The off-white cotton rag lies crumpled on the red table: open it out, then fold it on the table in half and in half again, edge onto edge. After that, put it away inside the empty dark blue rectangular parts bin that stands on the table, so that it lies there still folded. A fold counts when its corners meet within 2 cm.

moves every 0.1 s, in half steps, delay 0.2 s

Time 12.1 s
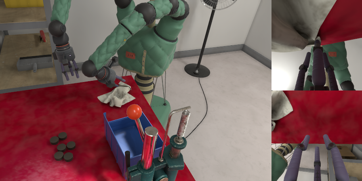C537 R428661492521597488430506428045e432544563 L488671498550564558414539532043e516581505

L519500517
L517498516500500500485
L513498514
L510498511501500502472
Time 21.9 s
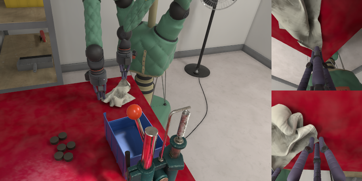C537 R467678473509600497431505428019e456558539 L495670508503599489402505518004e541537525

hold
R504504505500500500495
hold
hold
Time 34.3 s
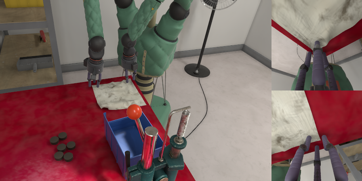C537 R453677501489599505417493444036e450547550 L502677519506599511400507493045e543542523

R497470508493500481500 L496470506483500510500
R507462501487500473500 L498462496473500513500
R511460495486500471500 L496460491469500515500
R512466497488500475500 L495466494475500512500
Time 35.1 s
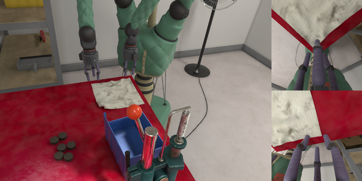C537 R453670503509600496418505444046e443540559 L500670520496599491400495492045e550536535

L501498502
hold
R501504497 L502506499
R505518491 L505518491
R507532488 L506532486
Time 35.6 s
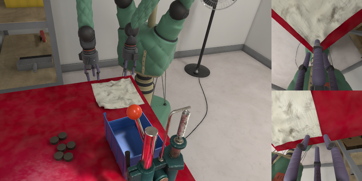C537 R453670503509599496417505444046e443540559 L500670520496599490400495492045e550536535

R509542487 L508540485
R506538490 L506538488
R505530496 L505528496
R502516499498498501485 L503518501498500501486
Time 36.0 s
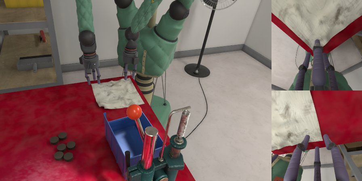C537 R455676501509599496418506444046e443545555 L501676517496599491400495492045e549541532

R500506500498496501500 L501506502498498501500
R501502502500496500471 L501502502500498500472
R501504502500500500500 L500502500500500500500
R503504501500502500490 L500504500500500500460
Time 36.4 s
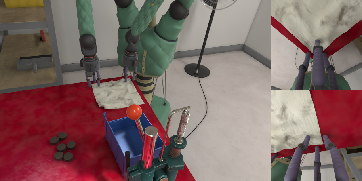C537 R454678501509600496418505443029e443546554 L501678517496599490400495492045e548543532

R503504501500500500492 L502506499498498501460
R504504503499498498492
R504504503499500498492 L503502501500500500500
R504504503499502498490 L503502501500504500500
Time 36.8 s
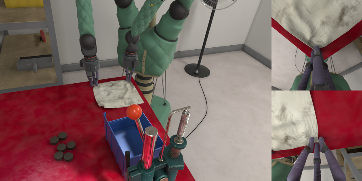C537 R454678501509600496418505443019e443547554 L500679517495599490401494491006e548543532

R503504501500504500491
R503504501500502500495
R503504501500500500495
R503504501499500498495
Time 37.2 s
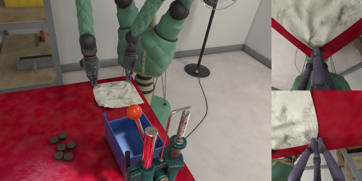C537 R454678501509600496417505444010e443547554 L501679517495599490400494493006e549543532

hold
hold
R501502502500500500500
hold
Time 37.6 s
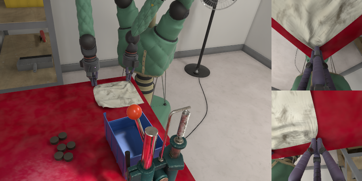C537 R454679501509599496418505444005e443547554 L501679517495599490400494493006e549543532

hold
R503488501 L504488503
R504470500 L505470502
R507436501 L507438501
R509406500 L509408500
R513386500500500500490 L514388502
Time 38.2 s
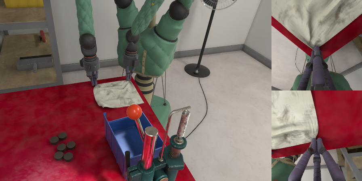C537 R455675501509599496418505444005e443544556 L501675517495599490400494493005e550540533

R518380500 L518380500
R522376500 L524378499501500497500
R527376500 L526376499
R528374498 L529376500
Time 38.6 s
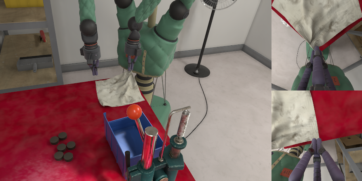C537 R457656500509599495418505444002e448532564 L504656517495599490400494493005e559527539

R530378499 L529376500
R529382500 L529380500
R527390500 L529388500
R521410499 L522408500
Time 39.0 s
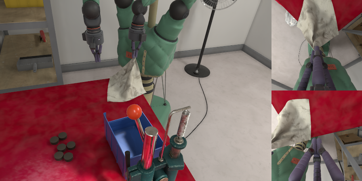C537 R462635500509599495417505444002e453522573 L508636516495599490400495493005e572518547

R515434499 L516432501
R509462500 L509462500
hold
hold
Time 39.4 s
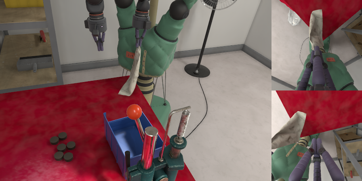C537 R465623500509599496418505444002e455518578 L511623516496599490400495493005e580514553

hold
hold
hold
hold
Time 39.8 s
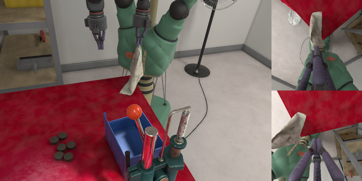C537 R465622500509599496418505444002e456518578 L511623516496599490400495493005e580514553

hold
hold
hold
hold
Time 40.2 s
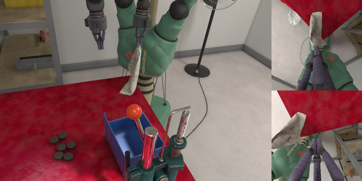C537 R465622500509599496418505444002e456518578 L511623516496599490400495493005e580514553

hold
hold
hold
L501496502
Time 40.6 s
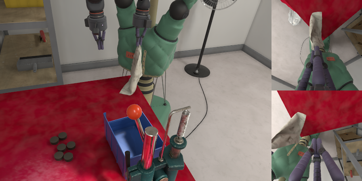C537 R465623500509599496418505444002e456518578 L511623516496599490400495493005e580514553

hold
hold
hold
hold
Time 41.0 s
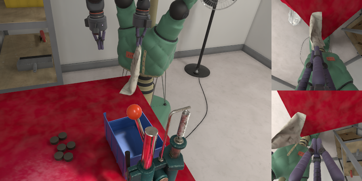C537 R465623500509599496418505444002e456518578 L512622516496599490400495493005e580514553

hold
hold
hold
hold
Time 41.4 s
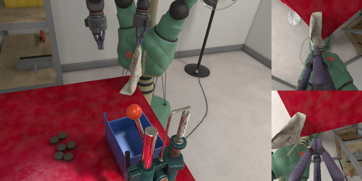C537 R465623500509599496418505444002e456518578 L511622516496599490400495493005e580514553

hold
hold
hold
hold
